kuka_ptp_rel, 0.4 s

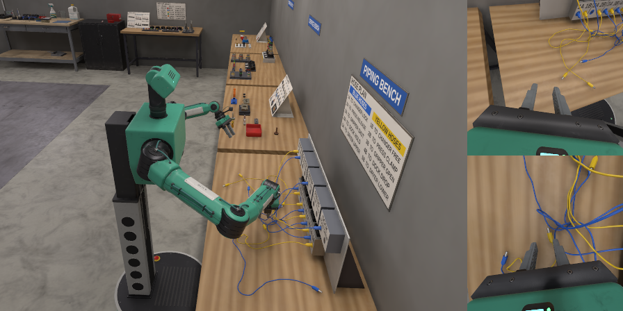R joints 73 34 -94 98 83 -66 -35, 557 -81 91, -4 26 -96, 99 15 -1, 33. L joints -45 50 55 121 86 -71 -30, 382 554 217, 56 -27 -79, -44 -90 0, 33. Torso joints 732. Base. Camera 388 -1402 1184, 1 87 -50, 100 1 3

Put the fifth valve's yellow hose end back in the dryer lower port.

R: PTP_REL {A1 -1.05, A2 -2.47, A3 -0.49, A4 -3.62, A5 -0.55, A6 0.19, A7 -2.99}
